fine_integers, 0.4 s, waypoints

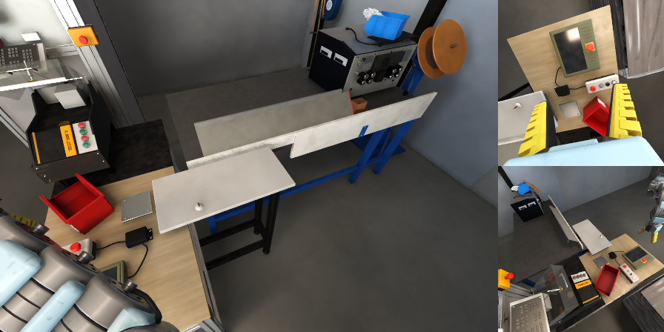R 692 398 307, 0 0 -100, 0 100 0, 91. Base. Camera 293 -31 767, 62 -26 -74, -39 -92 0
69211,39771,30679,-6,-31408,-6,9084,0,0,0

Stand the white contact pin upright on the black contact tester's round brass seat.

78689,31599,21414,-1113,-33721,541,2841,0,0,0
